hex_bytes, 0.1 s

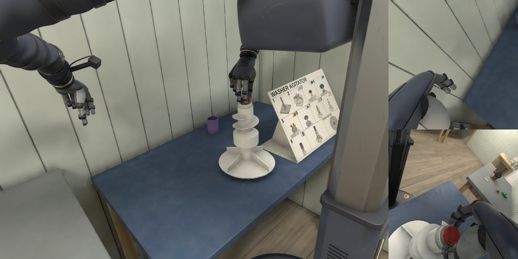R 153 299 821, 0 100 1, -54 1 -84, 41, tips 14 19 124, 24 74 125, 6 75 125, -10 40 62, -22 40 57. L -366 265 706, 0 100 0, 18 0 -98, 68, tips 15 -5 124, 24 -88 125, 6 -88 125, -10 -40 66, -22 -39 59. Base. Camera 587, -5 44 90, 99 11 0

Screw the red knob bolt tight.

7FF8027FB8027FF58894D8008008008008008008008008008017FF80E8008008008008008008008008004B4800800800800800800800800800800800800800800800800800800
